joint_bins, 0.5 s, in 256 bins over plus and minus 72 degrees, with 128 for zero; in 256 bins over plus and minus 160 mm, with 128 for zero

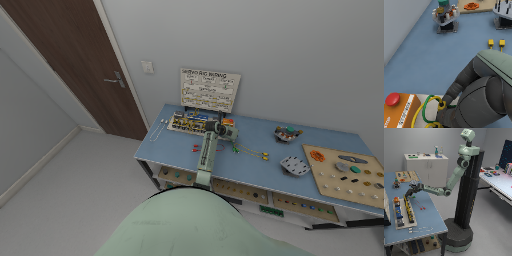R joints 22 19 94 -35 -81 109, 642 -348 70, 64 -21 -74, -47 -87 -15, 0, tips 18 44 149, 22 72 150, 8 54 76, -14 51 68. Torso joints 621. Base. Head -8 50. Camera 104 -9 778, 64 -9 -76, -13 -99 0

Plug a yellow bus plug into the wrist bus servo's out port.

128 128 127 128 129 129 0 128 128 128 128 128 128 128 128 128 128 128 128 128 128 128 128 128 128
